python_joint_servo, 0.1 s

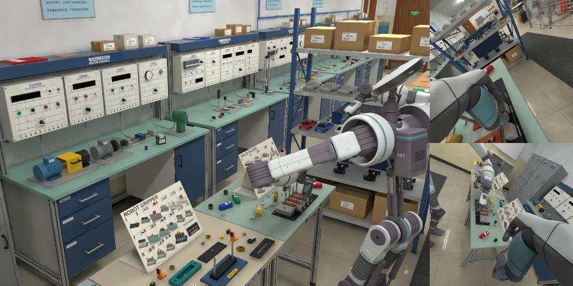R joints 108 74 -96 97 125 -72 -62, 598 -401 384, 0 0 -100, 17 99 0, 22, tips 24 29 133, 25 88 135, 9 54 92. L joints 64 56 -91 122 50 -38 10, 455 79 51, 1 -2 -100, -43 90 -2, 15, tips 21 -32 153, 23 -80 155, 9 -56 78. Torso joints 558. Base. Camera -1105 1653 1169, 81 -49 -34, -52 -86 0
right.servo_j([1.884, 1.289, -1.682, 1.698, 2.178, -1.255, -1.077])
right.gripper.move(0.022)
right.move_thumb(0.024, 0.029, 0.133)
right.move_index(0.025, 0.088, 0.135)
right.move_middle(0.009, 0.054, 0.092)
left.servo_j([1.114, 0.976, -1.588, 2.136, 0.866, -0.664, 0.179])
left.gripper.move(0.015)
left.move_thumb(0.021, -0.032, 0.153)
left.move_index(0.023, -0.080, 0.155)
left.move_middle(0.009, -0.056, 0.078)
torso.move(0.558)
base.move(0.000, 0.000, 0.000)

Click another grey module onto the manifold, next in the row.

right.move_thumb(0.025, 0.029, 0.133)
left.gripper.move(0.016)
left.move_index(0.023, -0.081, 0.155)
left.move_middle(0.009, -0.055, 0.082)
